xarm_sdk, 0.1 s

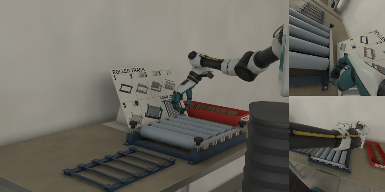R 427 -619 91, 0 0 -100, 81 59 0, 22, tips 15 27 124, 24 65 125, 5 64 125, -10 40 60, -21 40 54. Base. Camera 219 1361 532, 19 -96 -19, -98 -20 5
arm.set_servo_cartesian([427.1, -618.5, 90.7, -179.8, -0.2, 126.3])
arm.set_gripper_position(199)
arm.move_thumb(15.0, 26.7, 124.3)
arm.move_index(24.3, 64.6, 125.3)
arm.move_middle(5.4, 63.8, 124.7)
arm.move_ring(-9.5, 40.4, 59.9)
arm.move_little(-20.9, 39.7, 53.8)
base.move(0.0, 0.0, 0.0)

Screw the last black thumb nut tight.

arm.set_servo_cartesian([427.3, -618.2, 91.1, -179.9, -0.2, 126.3])
arm.set_gripper_position(66)
arm.move_thumb(20.1, 66.5, 105.9)
arm.move_index(20.6, 43.6, 117.3)
arm.move_middle(5.0, 45.7, 116.0)
arm.move_ring(-9.6, 40.5, 58.2)
arm.move_little(-20.7, 40.0, 52.9)
base.move(0.1, 0.0, 0.0)
